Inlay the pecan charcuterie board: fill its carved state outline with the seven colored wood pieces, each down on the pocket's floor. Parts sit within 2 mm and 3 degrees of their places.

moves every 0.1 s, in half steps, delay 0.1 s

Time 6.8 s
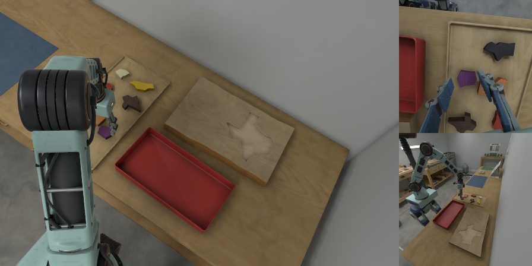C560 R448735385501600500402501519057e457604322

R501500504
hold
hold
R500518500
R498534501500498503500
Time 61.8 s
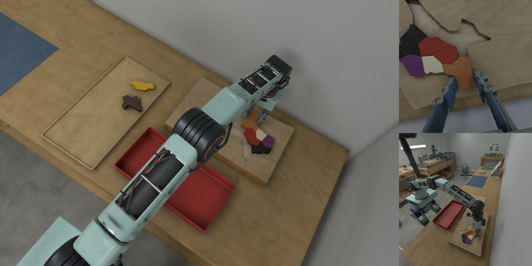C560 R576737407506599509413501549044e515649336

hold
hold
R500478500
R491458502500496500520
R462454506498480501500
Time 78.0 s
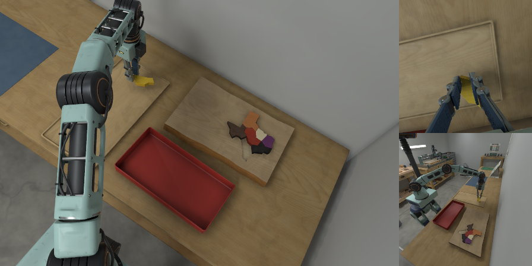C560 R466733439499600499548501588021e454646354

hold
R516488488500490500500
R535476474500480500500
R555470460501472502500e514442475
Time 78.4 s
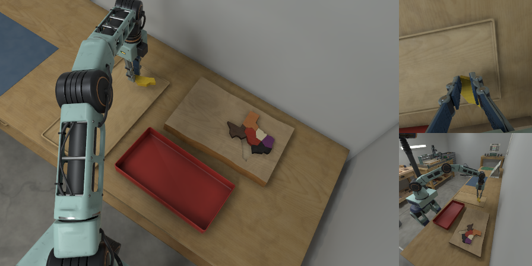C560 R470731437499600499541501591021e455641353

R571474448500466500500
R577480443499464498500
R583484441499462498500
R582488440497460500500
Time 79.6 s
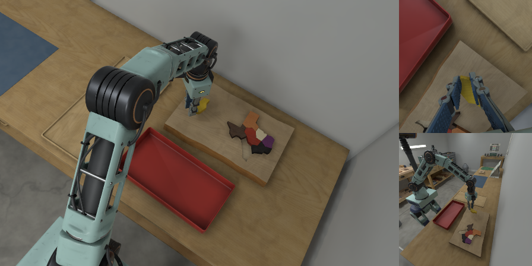C560 R522724398500600499456501590021e481615332

R581500441499462498500
R582502440499462498500
R581504441500462500500
R581508441500462500500
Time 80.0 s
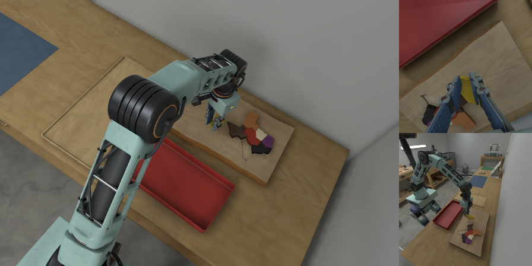C560 R541725385501600499432501573021e491613325

R578510440500462500500
R579514442499462498500
R575516447500462497500
R564520455502466499500
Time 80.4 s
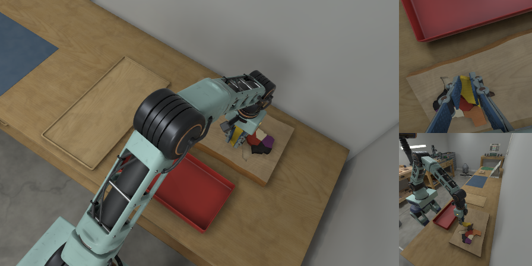C560 R558728373501600499414502550021e501615320

R550522463500472500500
R534520475499478498500
R519516489499484498500
R506510495500492500500
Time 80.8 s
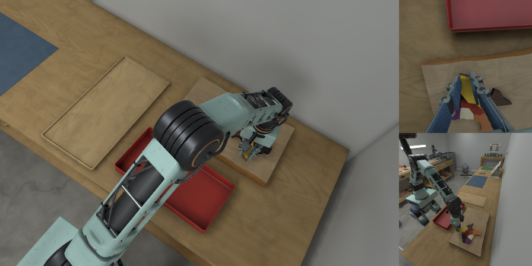C560 R566732367502600499406502534021e508617318

hold
hold
hold
R500506500
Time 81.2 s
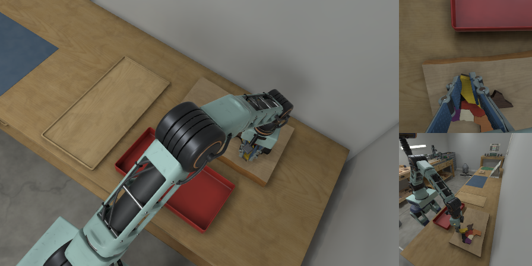C560 R566732367501600499406502533021e508618318

R499512498
R500514503
R502512506
hold
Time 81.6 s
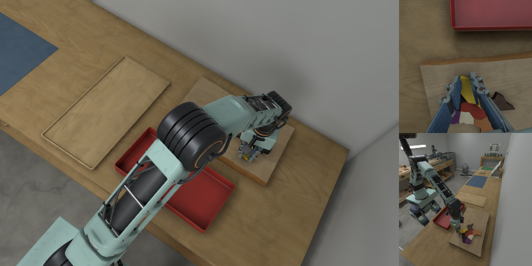C560 R566735367501600499406502533021e509619319

hold
hold
R500504500502500499500
R502510499
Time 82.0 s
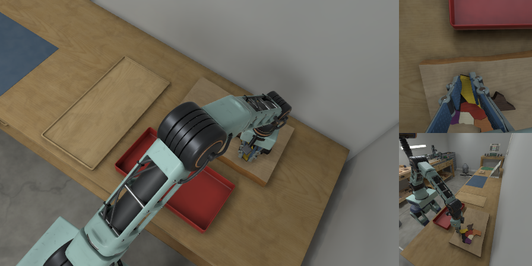C560 R566736367502600500406502533021e509619319

R500510497
R500506500
R500506500
R500506500
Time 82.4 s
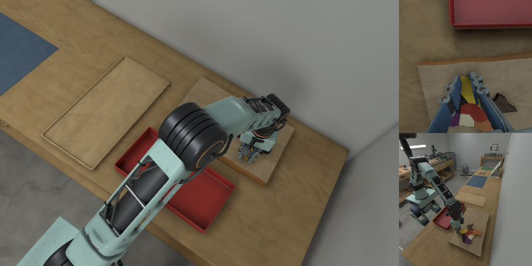C560 R566737367502600500406502533021e509620319

R500504500
hold
hold
R500502500500500500515
R500502500500500500507
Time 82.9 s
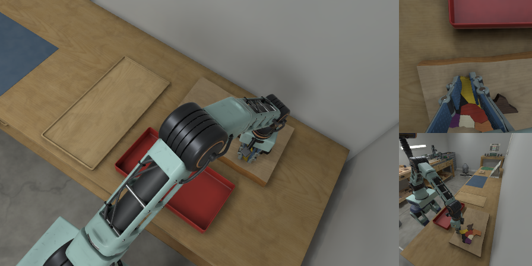C560 R566738367502600500406502533023e509620319

hold
hold
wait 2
R498480501
R500458503500500500540
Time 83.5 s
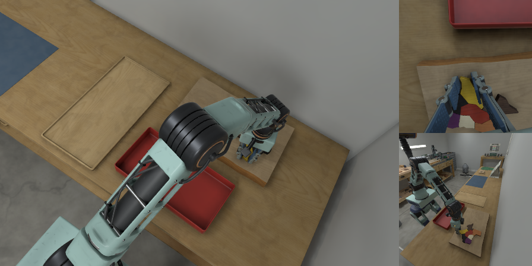C560 R566738367502600500406502533028e509619318

R504434512500500500540
R509420523500500500540
R514410532498500501540
R513412535498500501540
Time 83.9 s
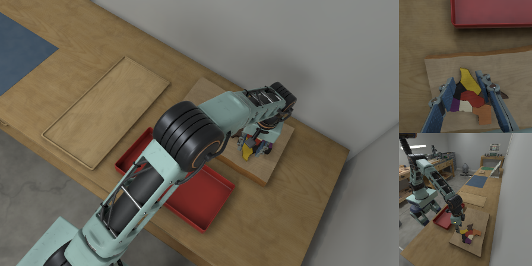C560 R567722371502600500406502533062e506616317

R513424535498500501540
R510442527498500501527
R505470516
hold
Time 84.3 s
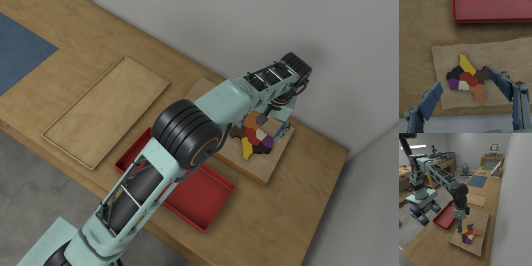C560 R570707377501600499406502534110e507618319

hold
hold
hold
hold
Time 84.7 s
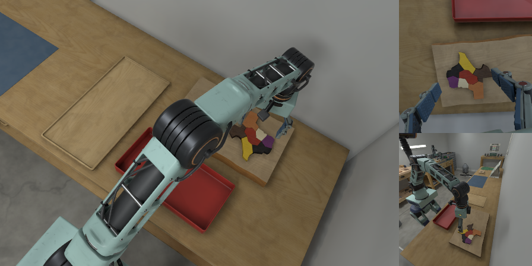C560 R570707378501600499406502533110e507618319

hold
hold
hold
hold
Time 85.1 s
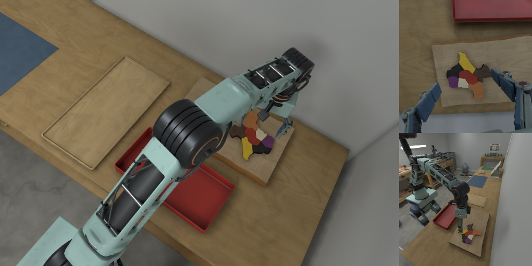C560 R570707378501600499406502533110e507618319

hold
hold
hold
hold
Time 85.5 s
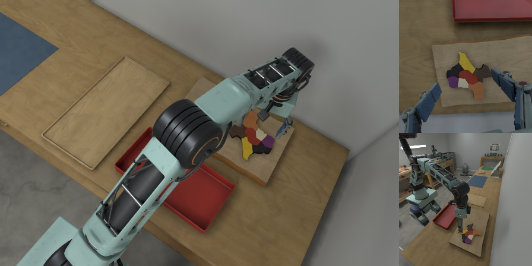C560 R570707378501600499406502533110e507618319

done
